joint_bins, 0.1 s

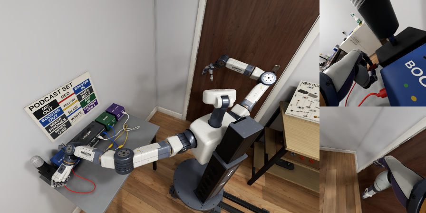R joints -10 127 30 102 112 -64 31, 517 -341 232, 0 0 -100, 100 0 0, 96, tips 15 -12 123, 21 106 124, 4 106 125, -13 107 122, -28 104 102. L joints 13 104 -35 55 -118 79 -87, 217 912 34, -14 19 -97, 58 -78 -23, 1, tips 18 -35 105, 18 -58 107, 7 -45 63, -10 -42 56, -22 -42 51. Torso joints 429. Base. Camera -331 564 939, 66 -33 -68, -45 -89 0

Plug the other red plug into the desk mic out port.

128 128 128 128 128 128 128 255 128 128 128 128 128 128 128 128 128 128 128 128 128 128 128 117 122 149 121 119 131 123 0 128 128 128 128 128 128 128 128 128 128 128 128 128 128 128 128 128 128 128
